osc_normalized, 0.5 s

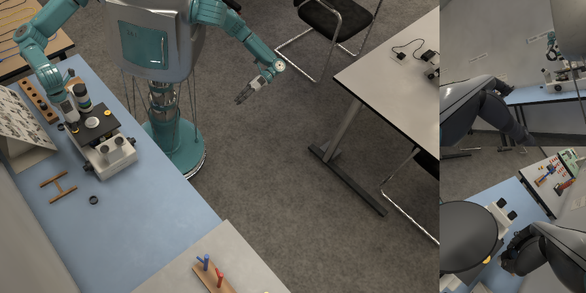R 478 -161 282, -15 -37 -92, 49 78 -39, 22, tips 15 28 124, 21 64 125, 4 65 125. L 45 399 150, 46 -58 -68, -83 -1 -55, 96, tips 15 12 123, 21 -106 124, 4 -106 125. Base. Camera 1173 556 1471, -54 -11 -84, -28 96 6

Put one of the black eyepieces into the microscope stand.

[0.081, 0.720, 0.038, -0.218, 0.006, -0.392, 0.85, 0.000, 0.000, 0.000, 0.000, 0.000, 0.000, 0.000, 0.000, 0.000, 0.000, 0.000, 0.000, 0.000, 0.000, 0.000, -1.00, 0.000, 0.000, 0.000, 0.000, 0.000, 0.000, 0.000, 0.000, 0.000, 0.000, 0.000, 0.000]
